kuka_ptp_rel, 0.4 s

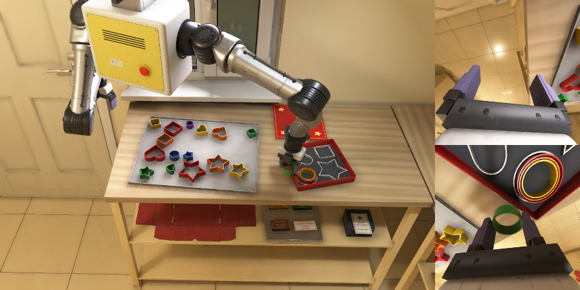R joints -63 76 0 104 53 -33 34, 127 -548 85, 0 0 -100, -13 -99 0, 52. L joints -42 -9 25 138 10 -96 -24, 111 323 148, 0 0 -100, 0 -100 0, 94. Torso joints 653. Base. Camera -1067 -747 1319, 66 29 -69, 40 -92 0

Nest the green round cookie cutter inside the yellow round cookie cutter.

R: PTP_REL {A1 11.07, A2 2.48, A3 -8.43, A4 -11.02, A5 17.68, A6 2.32, A7 -17.12}
R: GRIP(48.9)
